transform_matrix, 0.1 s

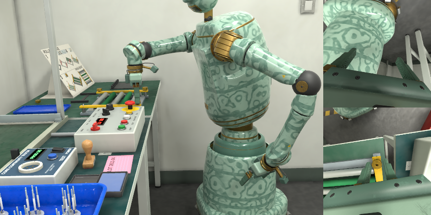R 488 84 823, 0 0 -100, 8 100 0, 33. L 28 258 485, 23 -59 -78, 93 37 -1, 110. Base. Camera 547 1545 1165, -11 -96 -25, -99 12 -4
right matrix: -0.997 0.082 -0.005 0.488 0.082 0.997 -0.004 0.084 0.005 -0.005 -1.000 0.823; gripper: 0.033
left matrix: -0.292 0.929 0.228 0.028 0.718 0.370 -0.589 0.258 -0.632 -0.009 -0.775 0.485; gripper: 0.110
base: 0.000 0.000 0.000

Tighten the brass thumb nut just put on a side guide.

right matrix: -0.925 -0.380 0.004 0.487 -0.380 0.925 -0.001 0.084 -0.003 -0.002 -1.000 0.822
left matrix: -0.292 0.929 0.228 0.028 0.718 0.370 -0.589 0.258 -0.632 -0.008 -0.775 0.485
